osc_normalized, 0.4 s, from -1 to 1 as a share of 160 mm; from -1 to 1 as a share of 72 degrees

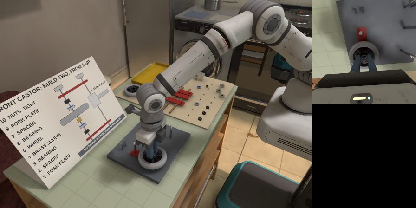R 414 560 865, 0 0 -100, 9 -100 0, 20. Camera 87 975 1453, 48 -65 -59, -81 -59 -1

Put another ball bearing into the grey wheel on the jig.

[0.000, 0.000, -0.003, 0.000, 0.000, 0.000, 0.38]
